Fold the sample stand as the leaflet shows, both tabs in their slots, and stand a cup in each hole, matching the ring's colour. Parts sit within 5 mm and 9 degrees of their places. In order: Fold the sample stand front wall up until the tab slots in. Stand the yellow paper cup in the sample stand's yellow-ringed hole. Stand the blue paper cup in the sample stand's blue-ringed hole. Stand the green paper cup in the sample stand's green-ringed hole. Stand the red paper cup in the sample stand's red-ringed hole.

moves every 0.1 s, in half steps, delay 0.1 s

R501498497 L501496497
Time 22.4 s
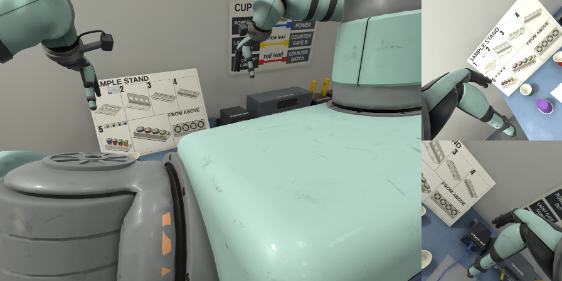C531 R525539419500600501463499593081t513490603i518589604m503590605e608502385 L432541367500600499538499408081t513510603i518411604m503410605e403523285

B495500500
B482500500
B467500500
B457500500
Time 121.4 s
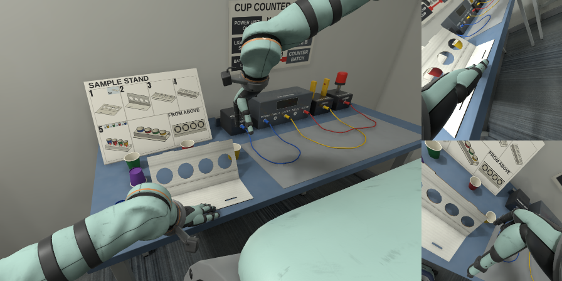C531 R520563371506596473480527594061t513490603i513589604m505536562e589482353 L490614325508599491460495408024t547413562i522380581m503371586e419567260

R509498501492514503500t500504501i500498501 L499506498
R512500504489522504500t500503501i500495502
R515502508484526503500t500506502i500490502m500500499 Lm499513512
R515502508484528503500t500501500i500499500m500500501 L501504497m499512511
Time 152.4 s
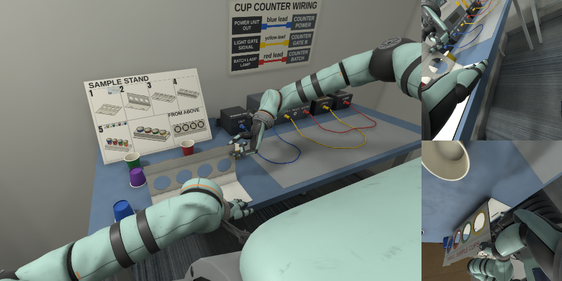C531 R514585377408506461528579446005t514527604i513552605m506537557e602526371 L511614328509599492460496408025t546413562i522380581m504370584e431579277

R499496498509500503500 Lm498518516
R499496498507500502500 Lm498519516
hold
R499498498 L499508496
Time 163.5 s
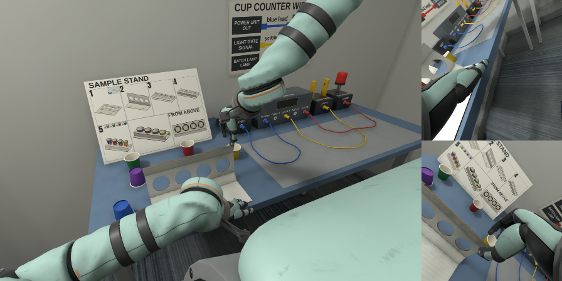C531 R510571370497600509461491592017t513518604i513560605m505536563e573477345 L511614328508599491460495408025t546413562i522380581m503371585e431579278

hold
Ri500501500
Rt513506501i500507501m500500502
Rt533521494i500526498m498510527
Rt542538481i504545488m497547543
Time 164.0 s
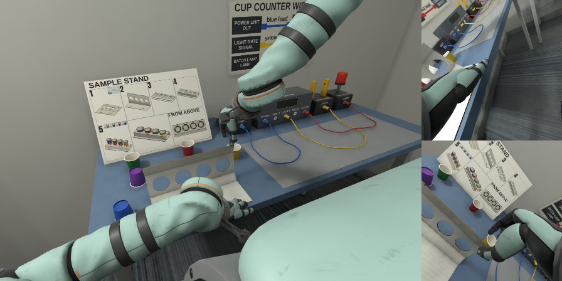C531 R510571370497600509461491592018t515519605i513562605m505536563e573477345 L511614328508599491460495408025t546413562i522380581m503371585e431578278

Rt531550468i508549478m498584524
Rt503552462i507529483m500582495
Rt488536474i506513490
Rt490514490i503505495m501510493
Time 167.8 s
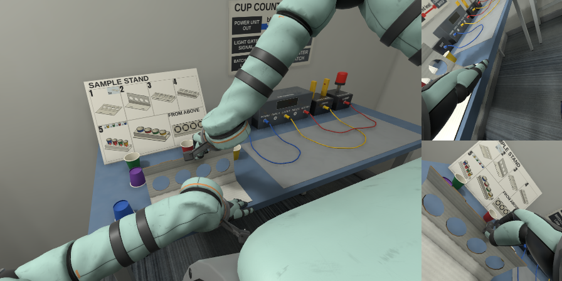C531 R492583364494598517462482591000t529555586i516535554m505534554e552489342 L511614328508599491460495408025t546413562i522380581m504371585e431578278

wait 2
Lm499515514
R502496499501500504500
R502498499500500506500
R501498502501500510500
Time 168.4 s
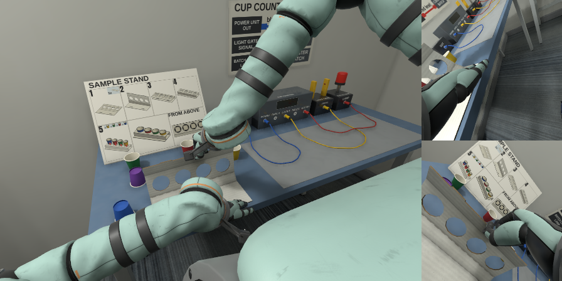C531 R492583364493598517463481591000t529555586i516535554m505534554e552489342 L511614328509599491460495408025t546413562i522380581m504371586e431579278

R501498502503500514500
R499498503504500518500 Lm498516514
R499500503504500518500
R501500502503500516500
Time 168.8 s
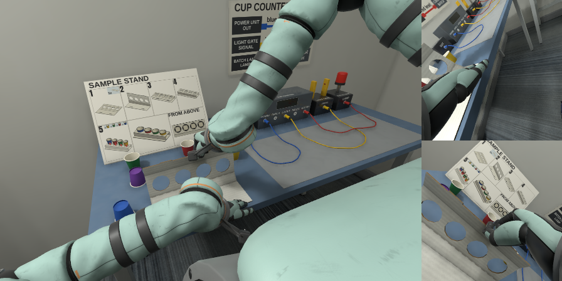C531 R491583364485597518464477591000t529555586i516535554m505534554e553490344 L511614328509599491460495408025t546413562i522380581m504371586e431579278

R501500502503500514500 Lm498515513
R500502500503500509500
R500504500 Lm499516513
R501506502
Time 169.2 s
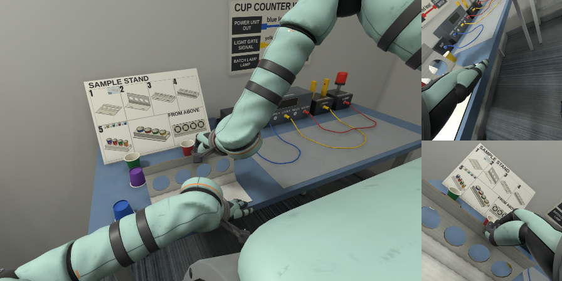C531 R490584365474594521467471590000t529555586i516535554m505534554e553492346 L511614328509599491460496408025t546413562i522380581m503371586e431579278

R501508502t500499500
R502508499
R502508499 Lm499517514
R502510499
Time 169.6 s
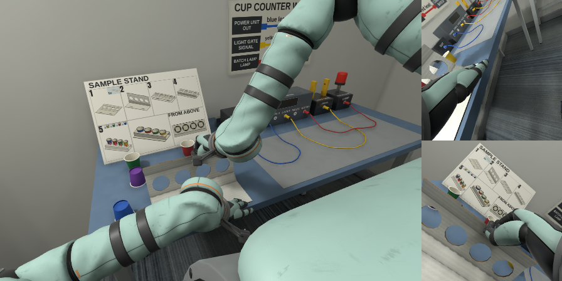C531 R490585365473594521467470590000t529557584i516535554m505534554e553493346 L511614328508599491460495408024t546413562i522380581m504371585e431578278

R502510499t499497503
R503510501t499496504 Lm499517514
R503510501 Lm499518515
R501508502t500498502
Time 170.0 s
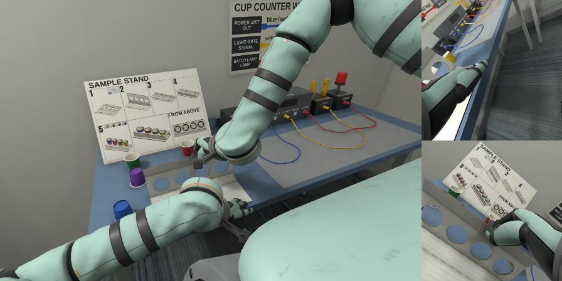C531 R490588365473594521467470590000t529556584i516535554m505534554e552495347 L511614328508599491460495408024t546413562i522380581m504372586e431578278

R501506502t500501500
R503506501
R503506501t500501499
R501506502
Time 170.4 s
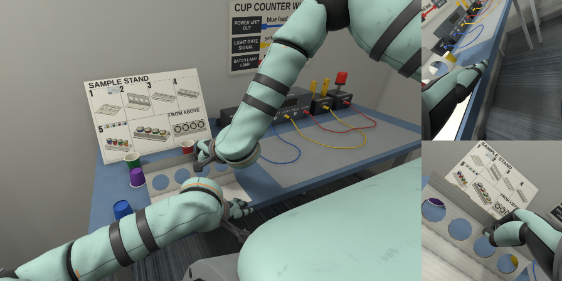C531 R490590366473594521467470590000t529554586i517535554m505534554e551497347 L511614328509599491460496408024t546413562i522380581m504372586e431579278

R500506500
R501506497
R501506497 Lm498517515
R502506499
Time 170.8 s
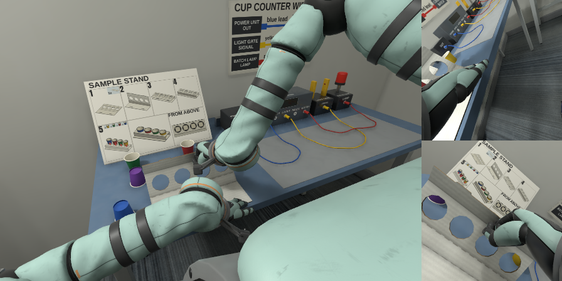C531 R490592366473594521467470590000t529554586i517535554m505534554e550498347 L511614328509599491460496408024t546413562i522380581m504372586e431579278

R502506499
R502504499 Lm498516514
R502504499 Lm498515514
hold
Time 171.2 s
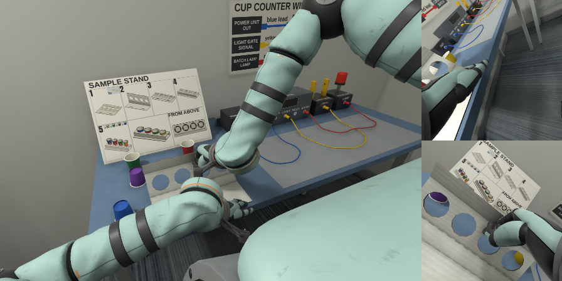C531 R490593366473594521467470590000t529554586i517535554m505534554e550500348 L511614328509599492460496408024t546413562i522380581m504372586e431579278

hold
Lm499517515
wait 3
R499488498
R496476495499498498500
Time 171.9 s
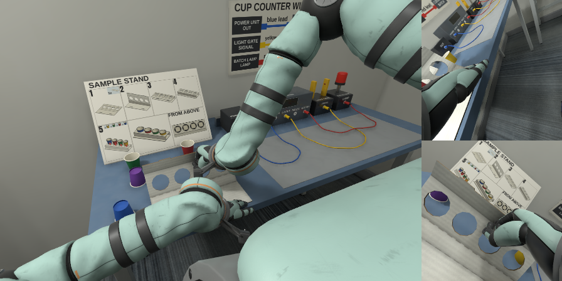C531 R490594366473594521467470590000t529554586i517535554m505534554e549500348 L511614328509599492460496408024t546413562i522380581m504371586e431579277

R495464491501496497500 Lm498517514
R494456489501496497500
R490458489501494497500
R481464487501494497500 L501508496m498515512
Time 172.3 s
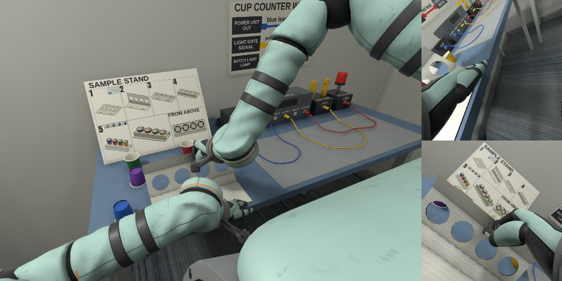C531 R488587364474594521465471589000t529554586i517535554m505534554e551495346 L511614328509599492460496408024t546413562i522380581m504372587e431579277

R470472485501492497500
R462482481501490497500
R460486482501490497500
R461488484501488497500
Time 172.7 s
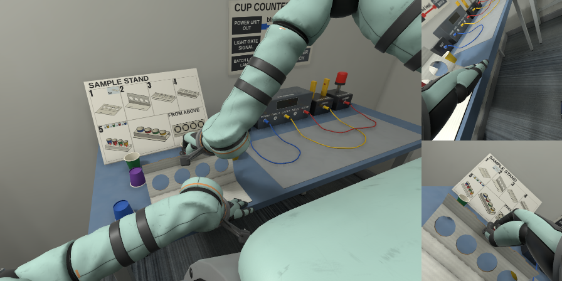C531 R482582361475595521459471586000t529554586i517535554m505534554e550492342 L511614328508599491460495408024t546413562i522380581m503372586e431578278

R461488484501488497500
R462488481502488499500
R462494481502486499500e491524510
R460502482501484497500e493532517 Lm499514513
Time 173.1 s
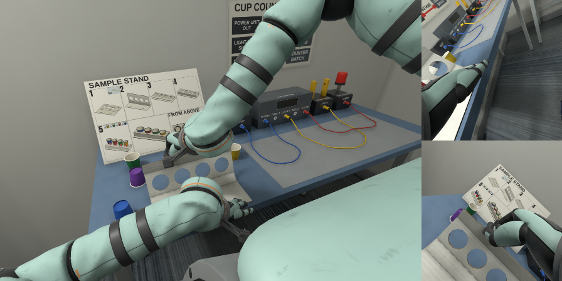C531 R473579357476595520451471582000t529554586i517535554m505534554e546493340 L511614328508599491460495408024t546413562i522380581m503372586e431578278

R458504482502482499500e491538518
R458506482502482499500e491532511
R461506484502482499500e491532510
R463506485502484499500e492538513
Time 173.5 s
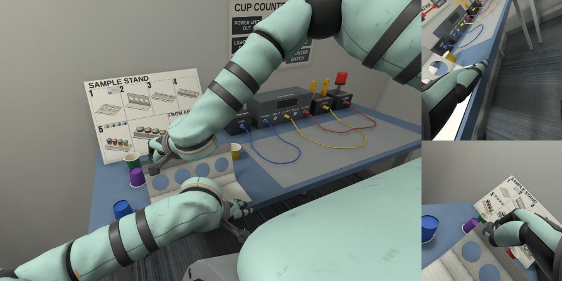C531 R463581354475595518440471575000t529554586i517535554m505534554e544500342 L511614328508599491460495408024t546413562i522380581m504371586e431578278

R477508489500490500500e493532511 L501508497
R492514494
R499508498501498502500
hold
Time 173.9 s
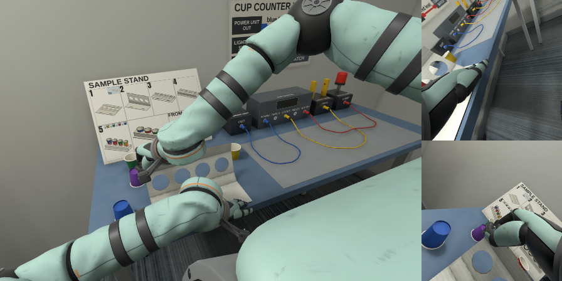C531 R457583351475595516434471570000t529554586i517535554m505534554e542506344 L511614328509599491460495408024t546413562i522380581m504371586e431578278

hold
R503496501499500498500
R501496502
R499496504497498497500 Lm498514513
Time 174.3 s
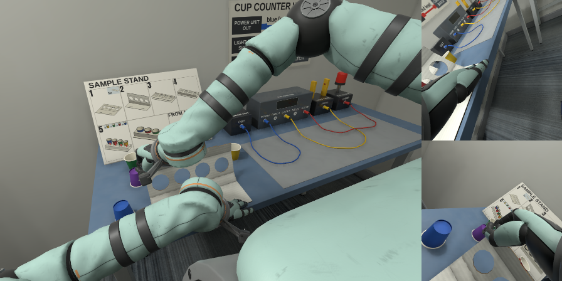C531 R457584351475595516434471569000t529554586i517535554m505534554e542506344 L511614328509599491460495408024t546413562i522380581m504371586e431578278

R500498506496498495500
R501498508496500495500
R499498509496500495500
R499498509496498495500
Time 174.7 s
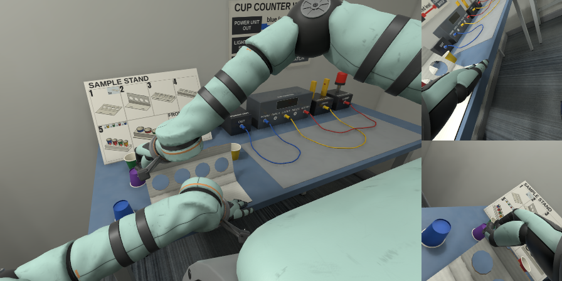C531 R457584352478596514432474569000t529554586i517535554m505534554e542506344 L511614328509599491460495408024t546413562i522380581m504371586e431578278

R500498506496498495500
R503502503 Lm498514512
R503504501
R503506501
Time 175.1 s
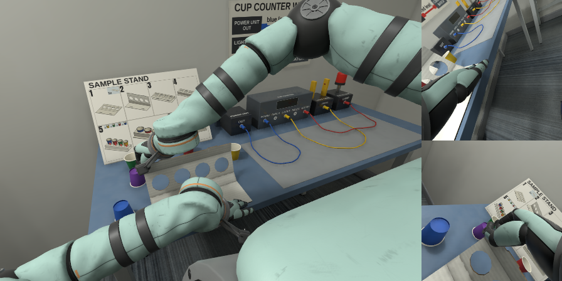C531 R456584354481598511431479569000t529554586i517535554m505534554e542507345 L511614328509599491460495408024t546413562i522380581m504371586e431578278

R504506499
R504506499
R502504499
R502504499 Lm498513512
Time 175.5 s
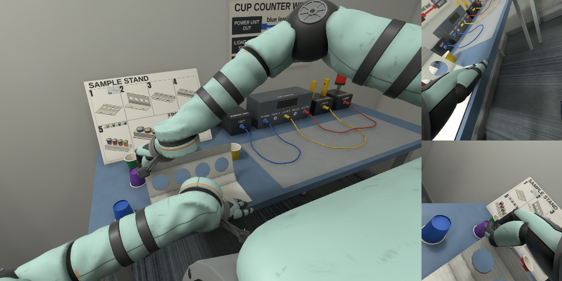C531 R457586354481598511431479569000t529554586i517535554m505534554e542508345 L511614328509599491460495408024t546413562i522380581m504372586e431578278

R504506499
R504508499503500501500
R503510497m500500499
R503510497
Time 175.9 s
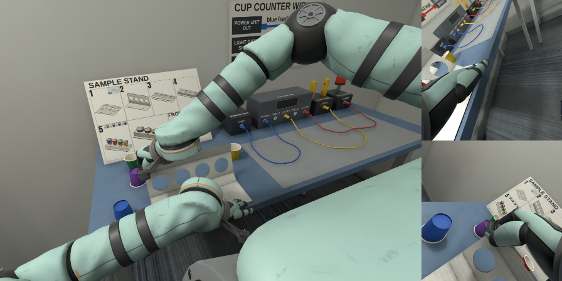C531 R457588354481597512431478569000t529554586i517535554m505534554e542509345 L511614328508599491460495408025t546413562i522380581m504371586e431578278

R504510499
R504510499
R503510497501502502500
R505510496
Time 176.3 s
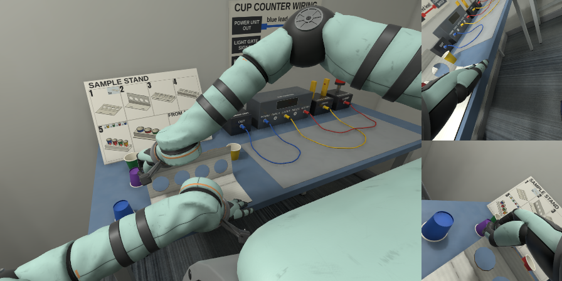C531 R457590354481597512431478569000t529554586i517535554m505534554e541510345 L511614328508599491460495408025t546413562i522380581m504371585e431578278

R505510496501500502500
R503508497
R503506497
R501506497501500502500
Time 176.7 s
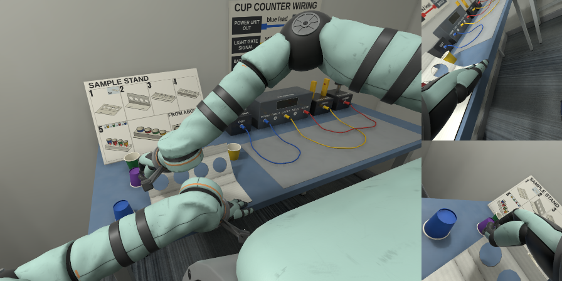C531 R457592353479597513432476569000t529554586i517535554m505534553e541512345 L511614328509599491460495408025t546413562i522380581m504371585e431579278

R501506497
R502506499503500501500
R502506499503500501500
R502504499
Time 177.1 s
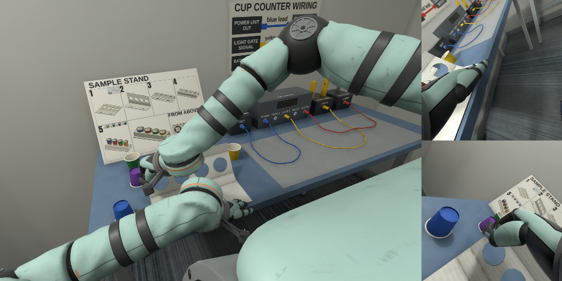C531 R457594353479597514432475569000t529554586i517535554m505534553e540513345 L511614328508599491460495408024t546413562i522380581m504371586e431578278

R502502499501500502500
hold
hold
hold
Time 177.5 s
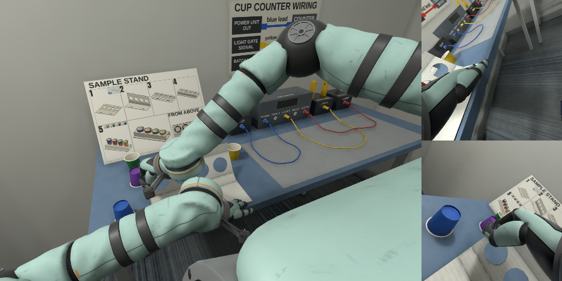C531 R457595353478596515432474569000t529554586i517535554m505534553e540514345 L511614328508599491460495408025t546413562i522380581m504371586e431578278

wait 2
R509486503499506498500
R519470506497514499500
R527456506495522497500
R532448508494526496500
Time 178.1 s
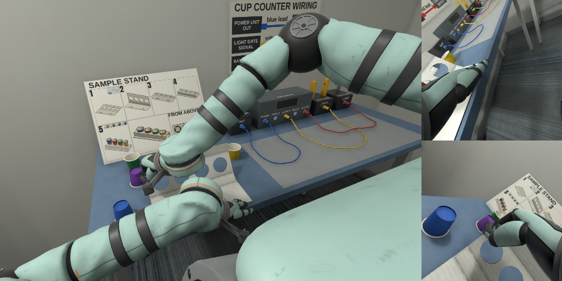C531 R459592354479597515435475572000t529554586i517535554m505534553e541511345 L511614328509599491460495408024t546413562i522380581m504371586e431578278

R541456522496526495500
R550470536498524494500
R556484542499520492500
R560488545499518492500
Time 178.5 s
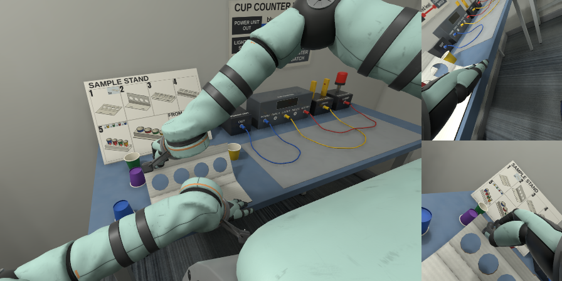C531 R467584358485598516450479584000t529554586i517535554m505534553e545502345 L511614328509599491460495408025t546413562i522380581m504371586e431578278

R560490547499518492500
R560490547499520492500
R560490547499520492500 Lm499513512
R560492547499518492500
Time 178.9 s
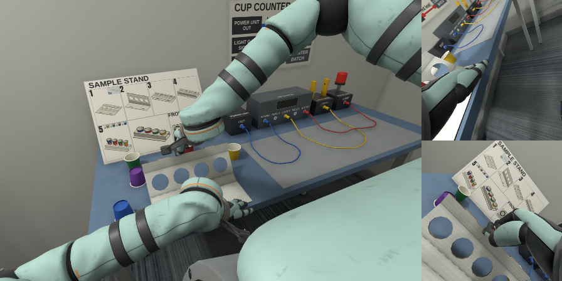C531 R480582369492598517461482590000t529554586i517535554m505534553e551498348 L511614328509599491460495408024t546413562i522380581m504371586e431578278

R558490548500518494500
R555490545500518494500
R546492537500514494500
R532494527501510496500
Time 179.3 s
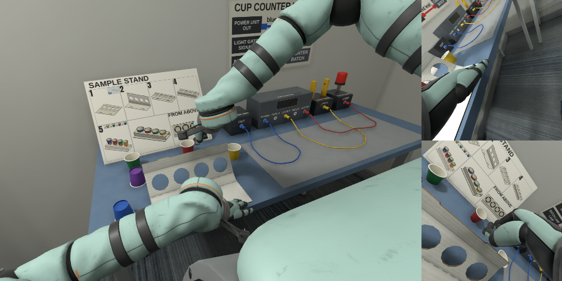C531 R491580378499599517471484594000t529554586i517535554m505534553e558495351 L511614328509599491460495408024t546413562i522380581m504371586e431578278

R517494513
R505496503499502498500
R502498499
hold
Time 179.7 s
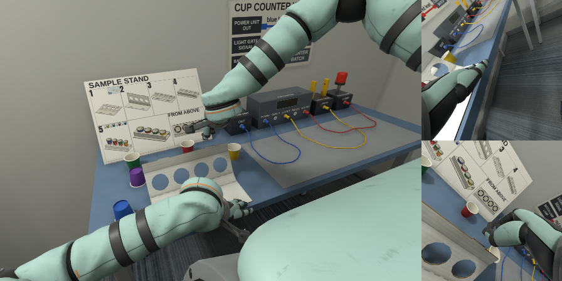C531 R497580383503599516477485596000t529554586i517535554m505534553e561494352 L511614328509599491460495408024t546413562i522380581m504371586e431578278

hold
Rt504503499i500498510m500499505
Rt515512495i503515538m500503528
Rt519521488i507556543m499537551
Rt514527480i507583518m499587533 Lm498513512
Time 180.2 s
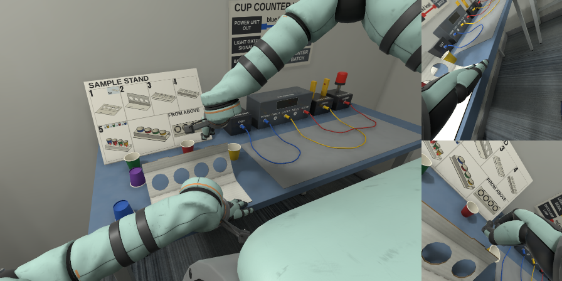C531 R497580383503599516477485596000t534558585i517533568m505532562e560494352 L511614328509599491460495408024t546413562i522380581m504371586e431578278

Rt503523480i504567494m499590504
Rt498514487i499532485m500559481
Rt498506493i499510492
Rt498502498i499506494m500507493
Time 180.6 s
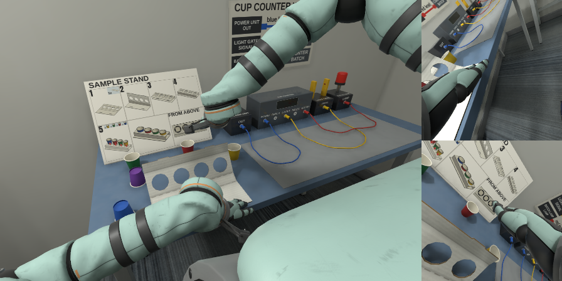C531 R497580383503599516477485596020t549585564i523614588m503622593e560494352 L511614328509599491460495408024t546413562i522380581m504371586e431578278

R502500499t498500501
R502508499t499500501i500500499
R504518501i500499500
R503530503i500503496
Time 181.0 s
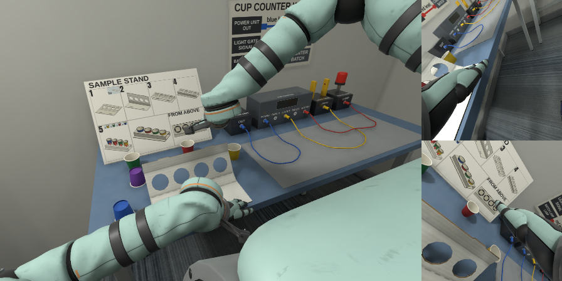C531 R497581383503599516477485596024t547587563i522618585m503629586e560495352 L511614328508599491460495408025t546413562i522380581m504371586e431578278

R503540503
R504544505
R502542506
R501534504
